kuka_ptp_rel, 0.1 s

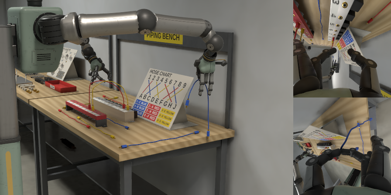R joints 99 27 -124 35 -52 62 -140, 746 -267 285, 12 60 -79, -15 -78 -61, 0, tips 0 -12 129, 23 79 145, 0 3 131, -23 78 145. L joints 84 71 -103 69 -52 48 -63, 566 449 195, 25 -69 -68, 94 33 2, 28, tips 0 24 145, 23 -100 131, 0 -22 146, -23 -100 131. Torso joints 877. Base. Camera -365 -1832 608, 46 86 -21, 88 -47 0

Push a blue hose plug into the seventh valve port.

R: PTP_REL {A1 0.19, A2 0.17, A3 0.01, A4 0.25, A5 -0.14, A6 -0.05, A7 -0.05}
R: GRIP(0.5)
L: PTP_REL {A1 0.41, A2 -3.25, A3 -1.61, A4 -1.25, A5 -1.12, A6 0.17, A7 -2.18}
L: GRIP(28.5)
